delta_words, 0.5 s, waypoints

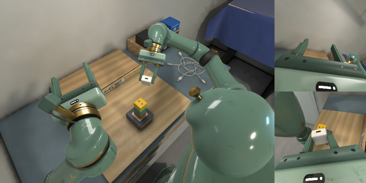R 48 508 449, -22 61 -76, -96 0 29, 43. L -168 299 279, -42 0 91, 88 -22 41, 77. Base. Camera 737, 1 80 60, 100 -1 0

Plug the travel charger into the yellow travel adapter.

R left 8 up 12 near 37 tipnear 13 cw 17 tipleft 6 close 10 L right 0 B500500500
